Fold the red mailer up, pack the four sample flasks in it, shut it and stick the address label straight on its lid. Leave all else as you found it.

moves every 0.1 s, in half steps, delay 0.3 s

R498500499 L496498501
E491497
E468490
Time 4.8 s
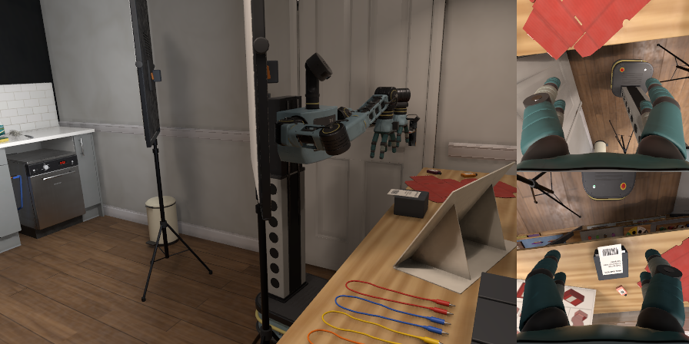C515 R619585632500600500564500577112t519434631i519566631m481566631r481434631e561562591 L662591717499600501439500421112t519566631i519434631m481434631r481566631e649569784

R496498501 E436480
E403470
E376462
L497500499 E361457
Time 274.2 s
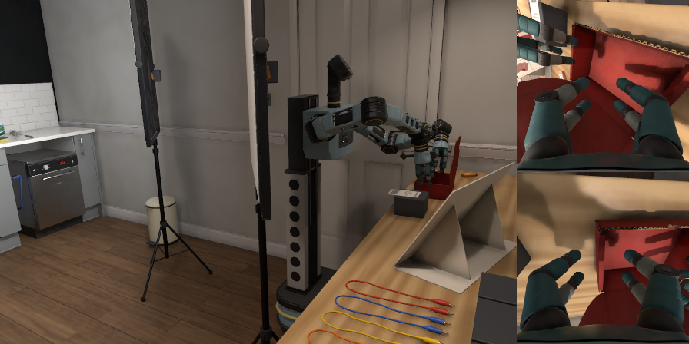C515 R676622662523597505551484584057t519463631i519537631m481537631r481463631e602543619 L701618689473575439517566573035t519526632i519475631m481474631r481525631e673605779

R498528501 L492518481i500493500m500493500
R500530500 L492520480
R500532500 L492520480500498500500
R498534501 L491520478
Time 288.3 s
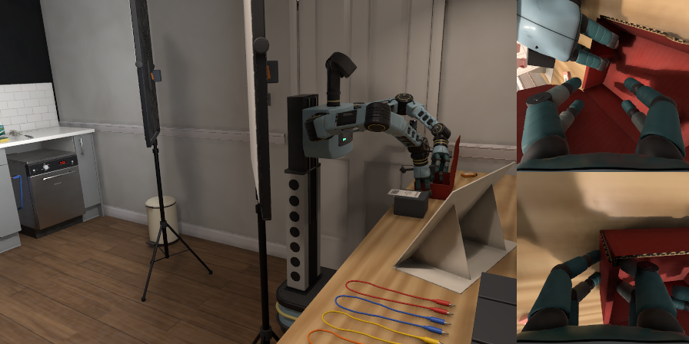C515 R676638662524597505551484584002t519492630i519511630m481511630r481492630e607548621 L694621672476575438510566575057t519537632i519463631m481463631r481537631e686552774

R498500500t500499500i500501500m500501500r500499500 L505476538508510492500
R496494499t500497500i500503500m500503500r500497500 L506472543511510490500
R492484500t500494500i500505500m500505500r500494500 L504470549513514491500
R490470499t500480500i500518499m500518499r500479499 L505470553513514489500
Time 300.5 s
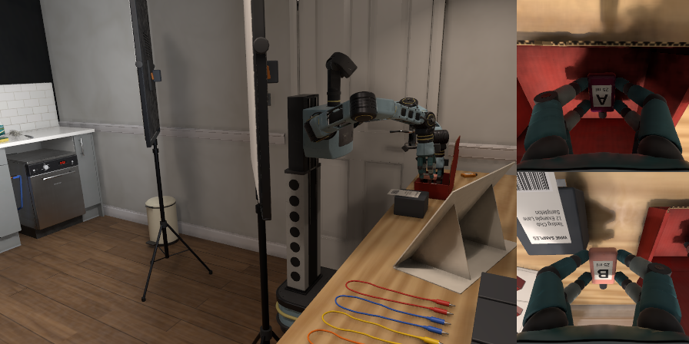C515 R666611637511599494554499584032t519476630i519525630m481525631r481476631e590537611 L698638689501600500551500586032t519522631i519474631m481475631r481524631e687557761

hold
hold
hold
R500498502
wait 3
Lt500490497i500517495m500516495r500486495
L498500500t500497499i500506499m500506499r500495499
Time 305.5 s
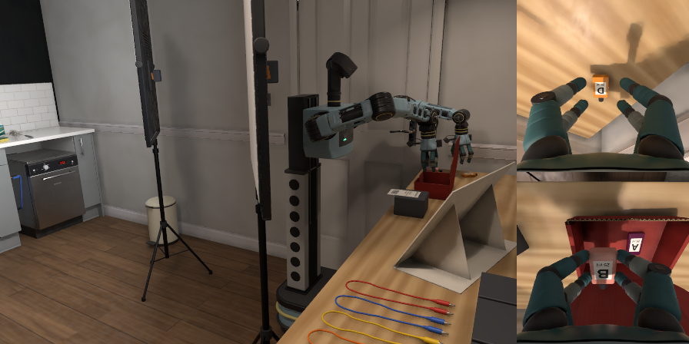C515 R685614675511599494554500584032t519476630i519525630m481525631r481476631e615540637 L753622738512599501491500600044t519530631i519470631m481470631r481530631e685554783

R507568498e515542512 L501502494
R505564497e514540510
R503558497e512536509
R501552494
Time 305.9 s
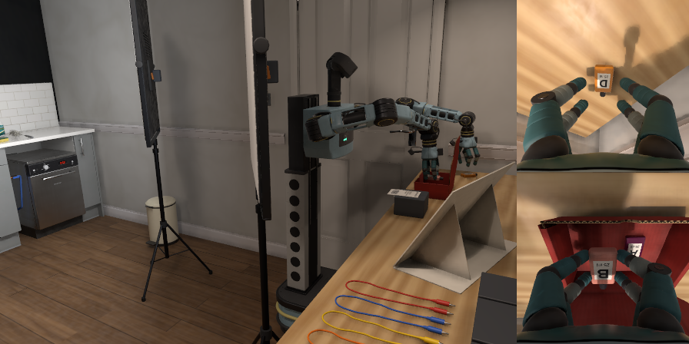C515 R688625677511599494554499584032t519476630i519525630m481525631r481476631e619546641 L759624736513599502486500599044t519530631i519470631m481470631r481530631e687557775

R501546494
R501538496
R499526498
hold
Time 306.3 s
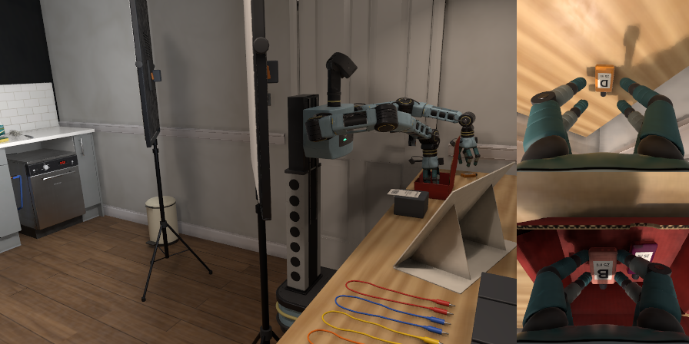C515 R689636676511599494554499584032t519476630i519525630m481525631r481476631e621553642 L759624736513599502486500599044t519530631i519470631m481470631r481530631e687557775

hold
hold
hold
hold
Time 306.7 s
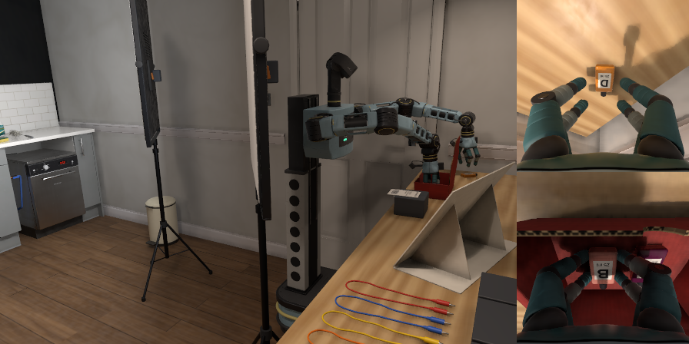C515 R689640676511599494554499584032t519476630i519525630m481525631r481476631e621556643 L759624736513599502486500599044t519530631i519470631m481470631r481530631e687557775

hold
R496498499
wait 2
Rt500508498i500486496m500484495r500515495 Lt500506500i500494500m500494500r500506500
Rt500503499i500495499m500495499r500505499
Rt500499500i500501500m500501500r500499500 Lm500495500
Rt500497500i500503500m500503500r500497500
Rt500497500i500503500m500503500r500497500
hold
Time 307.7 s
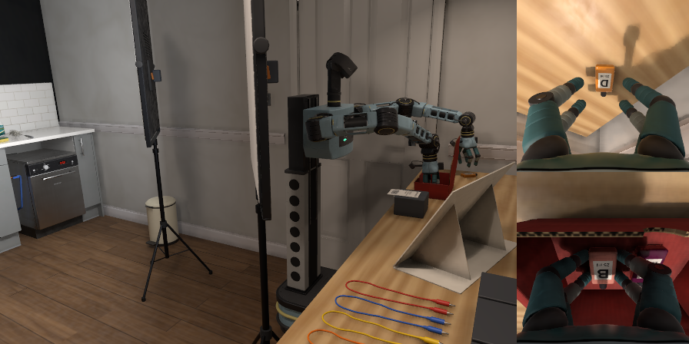C515 R689640676511599494554499584035t519474630i519526631m481526631r481474631e621555642 L759624736513599502486500599055t519536631i519465631m481465631r481535631e687557775

Rm500502500r500498500
Rt500499500i500501500
R496496499
R496482499r500499500
R494466500
R493450502t500499500
R491440504
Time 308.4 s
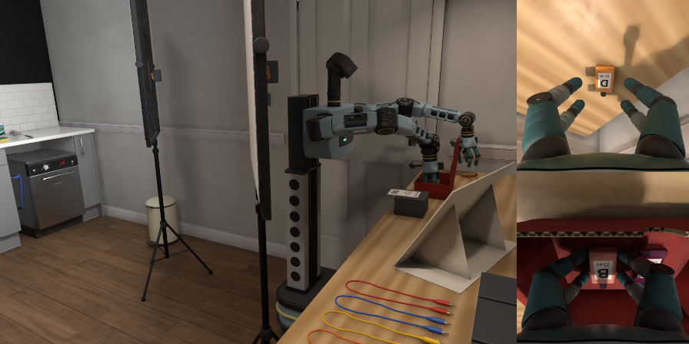C515 R689639676511599494554499584041t519471630i519529631m481529631r481471631e621555642 L759624736513599502486500599056t519536631i519464631m481464631r481535631e687557775

R489430503e491462496
R489424503e488458497
R485414500e487454495 L498504500
R482410497e482456489 L498512500
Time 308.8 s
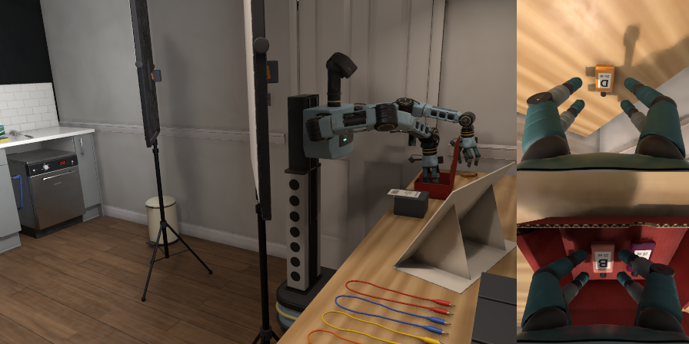C515 R688630677512599494554499584042t519471630i519529631m481529631r481471631e619550641 L759624736513599502486500599056t519536631i519464631m481464631r481535631e687557775

R475418492501496502500e480460482 L500520502
R465430485501490504500e475464475 L500526502500502500500
R447442472502486507500 L500532502
R432452460502482507500 L500536500
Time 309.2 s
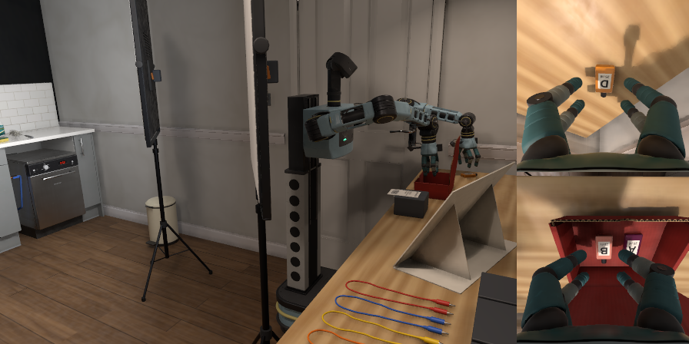C515 R686617677512599494553499585042t519471630i519529631m481529631r481471631e617543639 L759626736513599502486500599056t519536631i519464631m481464631r481535631e687558774

R416460449502480507500 L500536500500502498500
R407466443502480507500e432472427 L500534500500504498500
R404470440500480506500 L502530500
R406476441500480508500 L500530502
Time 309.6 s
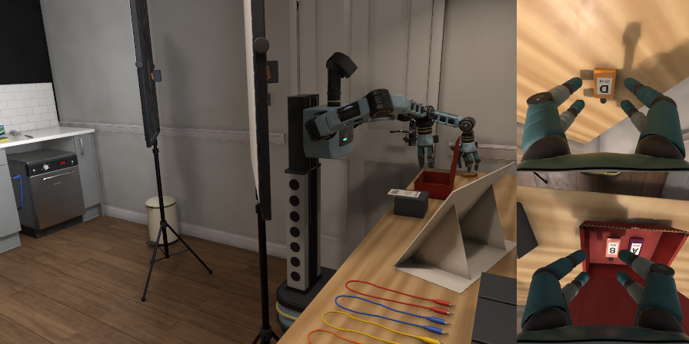C515 R676607671510599496545499589042t519471630i519529631m481529631r481471631e608536629 L760632736513599502487500599056t519536631i519464631m481464631r481535631e687561773

R413484445502480509500 L499526504
R421492447502480509500 L500522502
R424494449502480509500e436504452 L498514501
R426496452502480509500e436506459 L498506500500502500500
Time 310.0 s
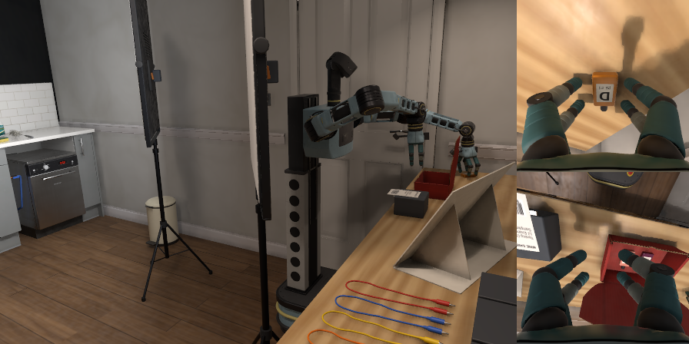C515 R661602662507600498534500594042t519471630i519529631m481529631r481471631e596532618 L760638737513599502489500599056t519536631i519464631m481464631r481535631e687564771

R431496455502480507500e439508464
R439498457500482506500e444512467
R446500461500484506500e451512473
R453502465500486506500
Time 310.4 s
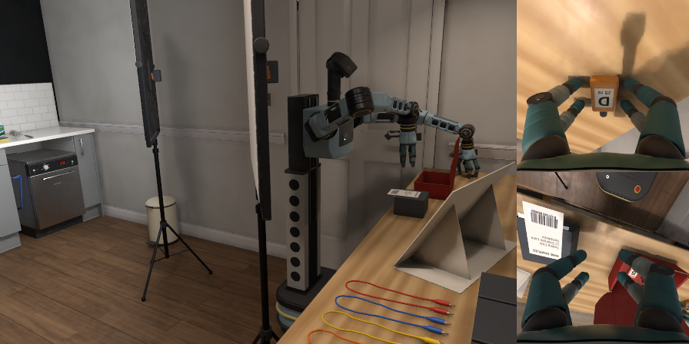C515 R650602655504600500524499597042t519471630i519529631m481529631r481471631e587533611 L761640737513599502489500599056t519536631i519464631m481464631r481535631e688565770

R467502477 L496498501
R483502487
R493502496500498502500
hold
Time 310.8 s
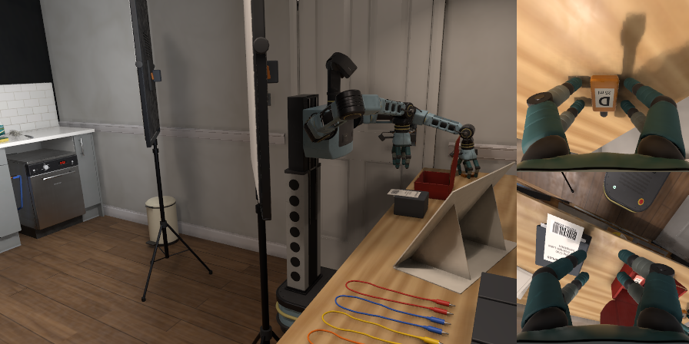C515 R641602649502600501515499599042t519471630i519529631m481529631r481471631e577535606 L761640737513599502490500599056t519536631i519464631m481464631r481535631e688566770

hold
hold
Lt500495500i500505500m500505500r500495500
hold
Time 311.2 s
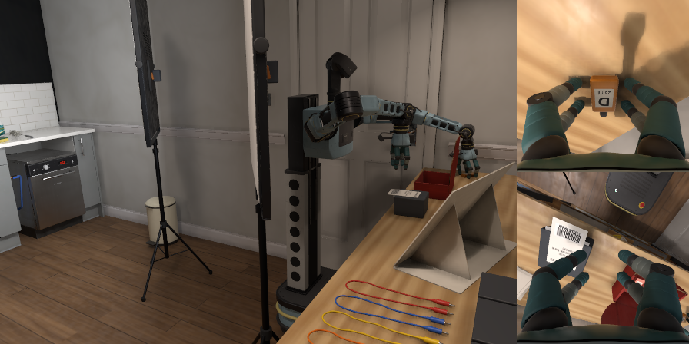C515 R640602648500600501514499599042t519471630i519529631m481529631r481471631e576535605 L761640737513599502490500599056t519536631i519464631m481464631r481535631e688565771

Lt500495500i500505500m500505500r500495500
Lt500495500i500505500m500505500r500495500
Lt500495500i500505500m500505500r500495500
Lt500494500i500505500m500505500r500495500
Lt500494500i500505500m500505500r500495500
Lt500494500i500505500m500505500r500495500
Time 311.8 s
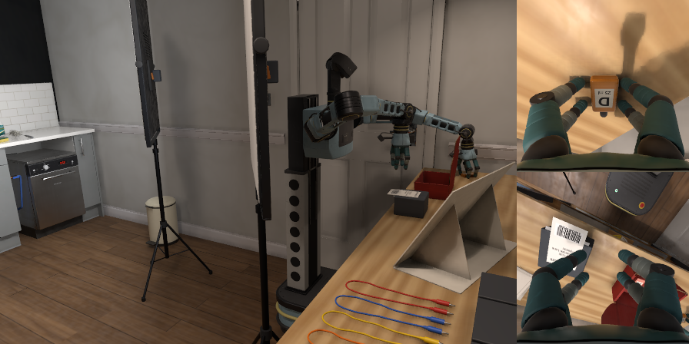C515 R640602648500600501514499599042t519471630i519529631m481529631r481471631e576535605 L761640737513599502490500599046t519530631i519469631m481469631r481530631e688565771

Lt500497500i500506500m500501500r500495500
Lt500496499i500506499m500506499r500495499
Lt500491497i500514496m500514496r500488496
Lt500487495i500521493m500521493r500481494
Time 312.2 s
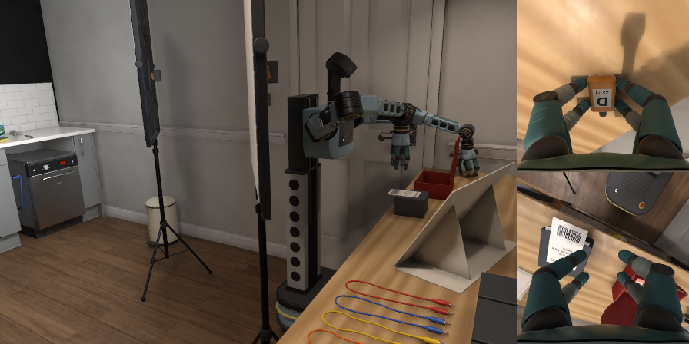C515 R640602648500600501514499599042t519471630i519529631m481529631r481471631e576535605 L761640737513599502490500599035t519524632i519473632m481474631r481525631e688565771

Li500521493m500521493r500481494
Lt500487496
L498496501
L498484501
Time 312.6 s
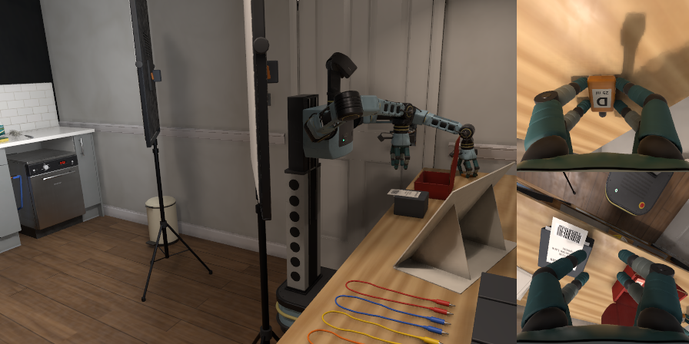C515 R640602648500600501514499599042t519471630i519529631m481529631r481471631e576535605 L761640737513599502490500599033t519523631i519474631m481475631r481524631e687565771

L496468501
L494456500
L490450499
L486450498500504500500
L478450498500508500500
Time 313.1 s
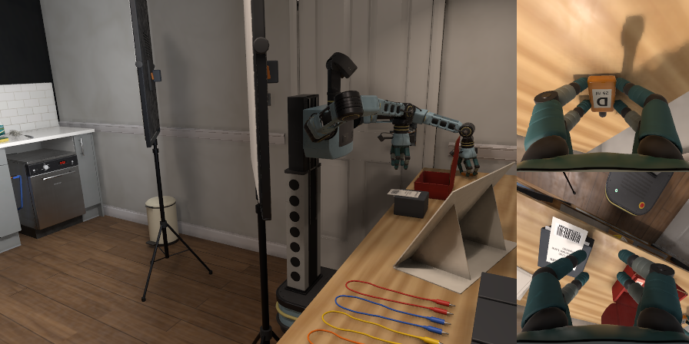C515 R640602648500600501514499599042t519471630i519529631m481529631r481471631e576535605 L761636737513599502490500599032t519523631i519474631m481475631r481524631e687563772

L465452501500510500500
L450452502500512500500
L437454502500514500500
L428456498500516500500
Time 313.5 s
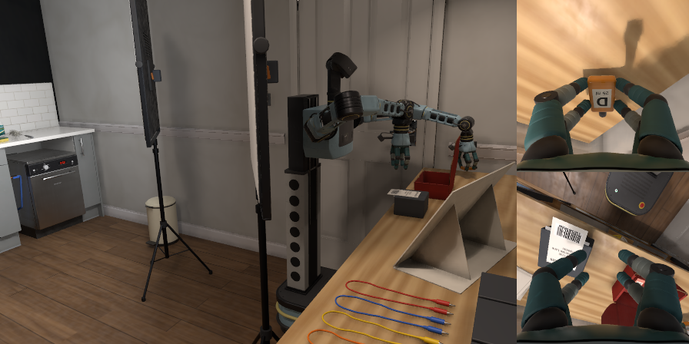C515 R640602648500600501514499599042t519471630i519529631m481529631r481471631e576535605 L758628737514599501493500600032t519523631i519474631m481475631r481524631e687559777

L425460493500518502500
L427464487500520502500
L428466482500522502500
L428466475500522502500
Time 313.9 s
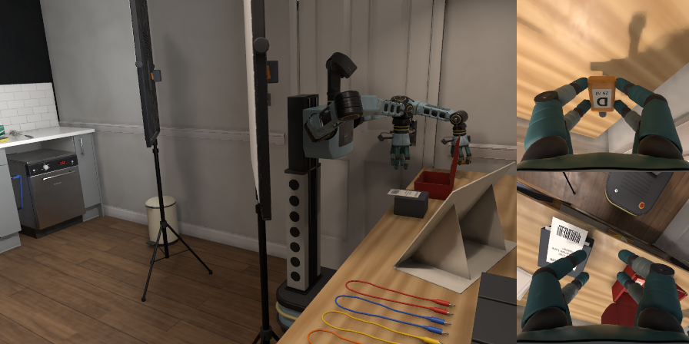C515 R640602648500600501514499599042t519471630i519529631m481529631r481471631e576535605 L747621736515599500502500600032t519523631i519474631m481475631r481524631e683554788

L424468468500524502500e489484518
L421470461501524502500
L421474455501526502500
L423478447501526502500
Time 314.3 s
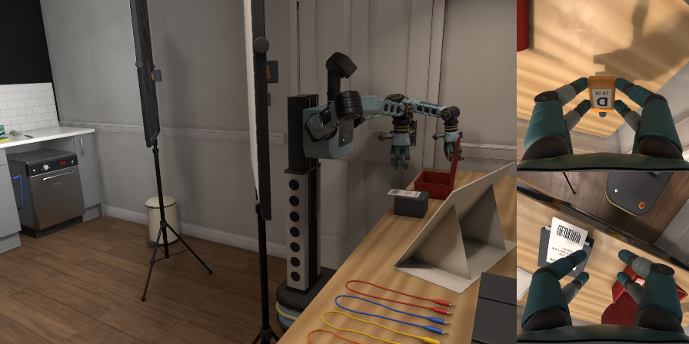C515 R640602648500600501514499599042t519471630i519529631m481529631r481471631e576535605 L737616733514599498513500599032t519523631i519474631m481475631r481524631e681553793

L428484442500524502500
L432490437500522502500
L436496434500520502500
L437498430500518502500
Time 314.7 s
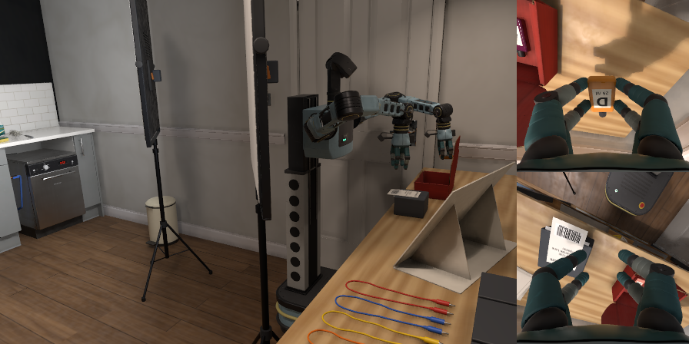C515 R640602648500600501514499599042t519471630i519529631m481529631r481471631e576535605 L724612726514599497527500596032t519523631i519474631m481475631r481524631e680550795

L438498428500516500500
L438496428500516500500e513482450
L440496429500516500500e512482447
L441500433498516501500e512484447
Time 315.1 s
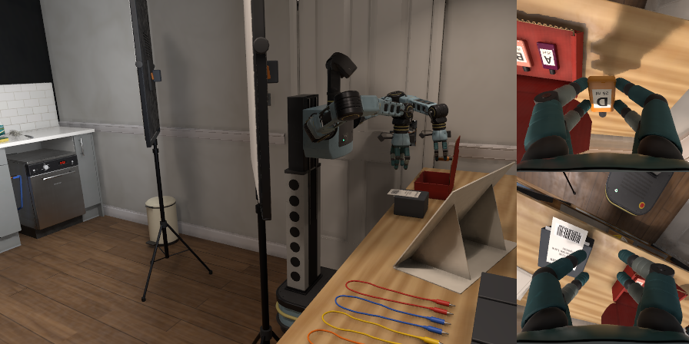C515 R640602648500600500514499599042t519471630i519529631m481529631r481471631e576535606 L714611714513599495538500593032t519523631i519474631m481475631r481524631e681549790

L444500436498514501500
L449504441498514501500
L455516443
L463528443
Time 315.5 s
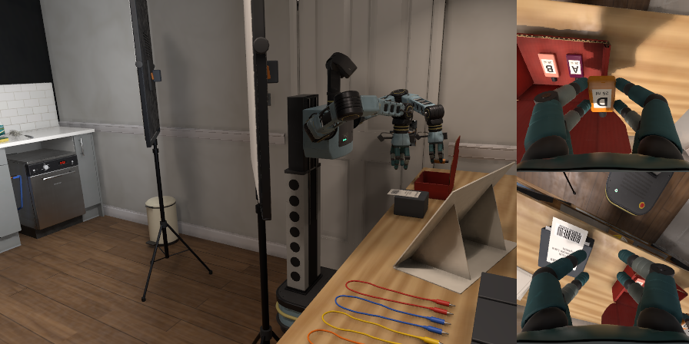C515 R640602648500600500514499599042t519471630i519529631m481529631r481471631e576535605 L703611701512599494547500588032t519523631i519474631m481475631r481524631e684545779

L477542455
L487552470
L498558485
L502560492
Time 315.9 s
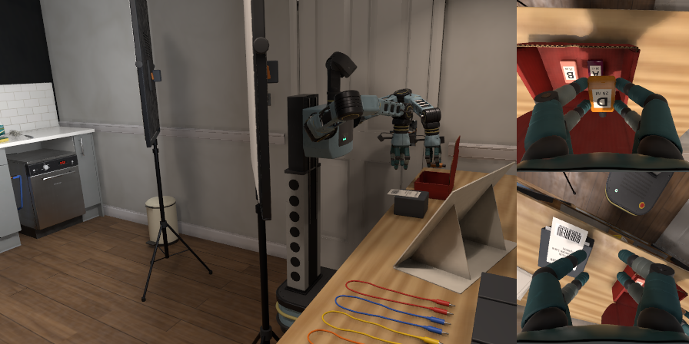C515 R640602648500600500514499599042t519471630i519529631m481529631r481471631e576535605 L697614693512599493550500586032t519523631i519474631m481475631r481524631e685545773

L503558497
L503554497
L500548498
L502540499
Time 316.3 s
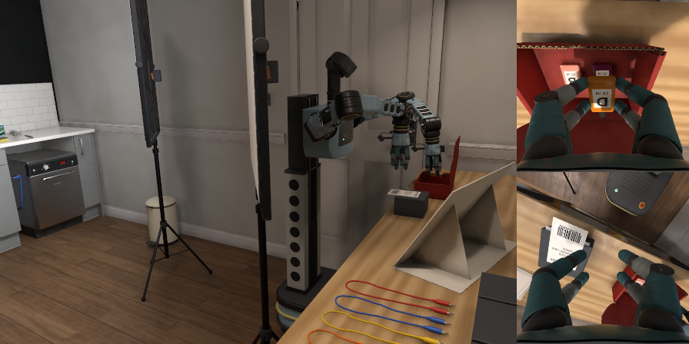C515 R640602648500600501514499599042t519471630i519529631m481529631r481471631e576535605 L696625689511599493550500586032t519523631i519474631m481475631r481524631e686550767

L502526500
Lt500488497r500481493
L498504501
hold
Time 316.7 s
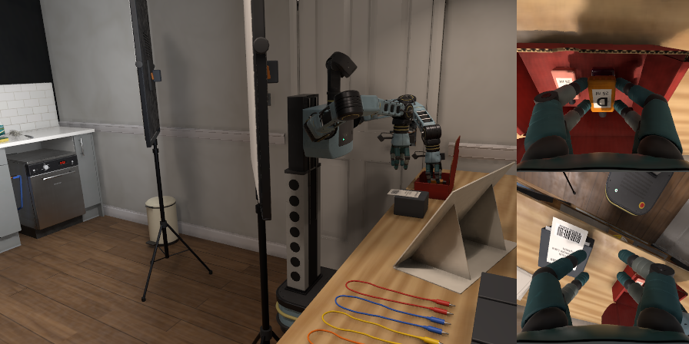C515 R640602648500600501514499599042t519471630i519529631m481529631r481471631e576535605 L697632689511599493550500586032t519523631i519474631m481475631r481524631e687553765

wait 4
L500498502
hold
hold
L500500502
L498502501
L498504501
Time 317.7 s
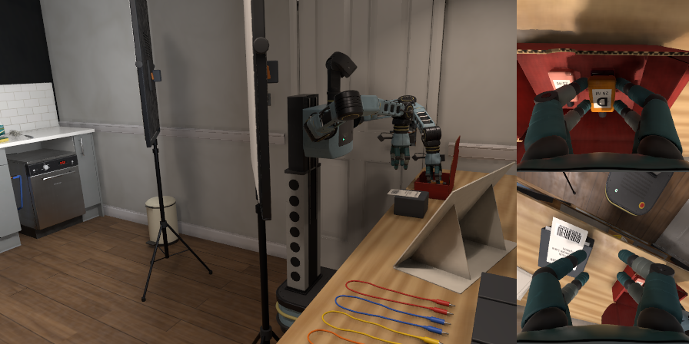C515 R640602648500600501514499599042t519471630i519529631m481529631r481471631e576535605 L697633689511599493550500586032t519523631i519474631m481475631r481524631e687554765

L498504501
L498504501
L498504501
L498504500
L498506500
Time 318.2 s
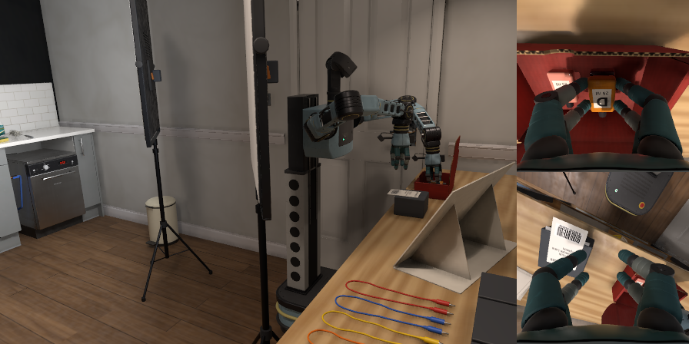C515 R640602648500600501514499599042t519471630i519529631m481529631r481471631e576535605 L697634689511599493550500586032t519523631i519474631m481475631r481524631e687554765

L500506500
L500506500
L498498501
hold
